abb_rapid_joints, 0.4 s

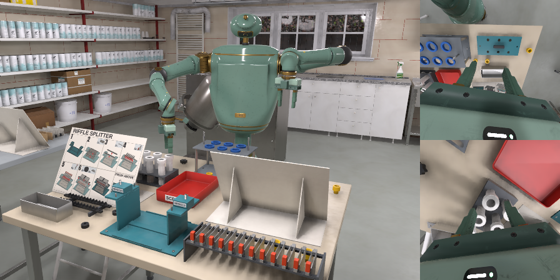R joints 80 39 -101 73 -118 83 -111, 520 -282 164, 0 0 -100, 85 53 0, 62. L joints 111 57 -104 119 134 -105 69, 381 248 374, 0 0 -100, 42 91 0, 58. Torso joints 511. Base. Camera 2051 271 663, -94 -22 -27, -23 97 1
T_ROB_R: MoveAbsJ [79.5,38.9,-100.8,72.8,-117.5,82.7,-110.6], vmax, fine, tool0;
T_ROB_R: g_MoveTo 61.9;
T_ROB_L: MoveAbsJ [110.9,56.5,-103.7,119.2,133.9,-105.3,69.4], vmax, fine, tool0;
T_ROB_L: g_MoveTo 57.7;
Set_torso [511.5];
Set_base [0.0,0.0,0.0];

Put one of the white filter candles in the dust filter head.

T_ROB_R: MoveAbsJ [79.2,38.6,-100.8,72.3,-117.5,82.4,-110.6], vmax, fine, tool0;
T_ROB_L: MoveAbsJ [111.2,57.0,-103.9,119.1,134.3,-105.9,69.1], vmax, fine, tool0;
